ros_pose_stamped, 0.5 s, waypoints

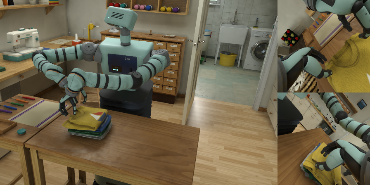R 430 -133 119, -1 23 -97, -4 97 23, 30, tips 13 18 104, 18 61 105, 3 60 105. L 562 -119 116, -1 22 -97, -4 97 22, 31, tips 13 -17 105, 18 -61 105, 3 -61 105. Base. Camera 1472 443 689, -89 -22 -40, -26 96 5
right_pose: {position: {x: 0.4298, y: -0.1326, z: 0.1186}, orientation: {x: 0.020, y: -0.993, z: -0.114, w: 0.002}}
right_gripper: {position: 0.0303}
right_thumb: {thumb_x: 0.0129, thumb_y: 0.0177, thumb_z: 0.1044}
right_index: {index_x: 0.0180, index_y: 0.0608, index_z: 0.1050}
right_middle: {middle_x: 0.0032, middle_y: 0.0605, middle_z: 0.1050}
left_pose: {position: {x: 0.5619, y: -0.1187, z: 0.1161}, orientation: {x: 0.019, y: -0.993, z: -0.113, w: 0.000}}
left_gripper: {position: 0.0306}
left_thumb: {thumb_x: 0.0128, thumb_y: -0.0175, thumb_z: 0.1046}
left_index: {index_x: 0.0181, index_y: -0.0607, index_z: 0.1051}
left_middle: {middle_x: 0.0035, middle_y: -0.0607, middle_z: 0.1051}
base: {forward: 0.0000, left: 0.0000, turn_left: 0.000}

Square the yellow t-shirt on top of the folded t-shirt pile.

right_pose: {position: {x: 0.4002, y: -0.1607, z: 0.1730}, orientation: {x: 0.018, y: -0.991, z: -0.129, w: 0.001}}
right_gripper: {position: 0.0306}
right_thumb: {thumb_x: 0.0129, thumb_y: 0.0178, thumb_z: 0.1044}
right_index: {index_x: 0.0180, index_y: 0.0606, index_z: 0.1050}
right_middle: {middle_x: 0.0032, middle_y: 0.0604, middle_z: 0.1051}
left_pose: {position: {x: 0.5703, y: -0.0505, z: 0.1993}, orientation: {x: 0.010, y: -0.995, z: -0.095, w: 0.002}}
left_gripper: {position: 0.0309}
left_thumb: {thumb_x: 0.0129, thumb_y: -0.0171, thumb_z: 0.1041}
left_index: {index_x: 0.0182, index_y: -0.0606, index_z: 0.1051}
left_middle: {middle_x: 0.0035, middle_y: -0.0616, middle_z: 0.1051}
base: {forward: 0.0000, left: -0.0001, turn_left: 0.000}
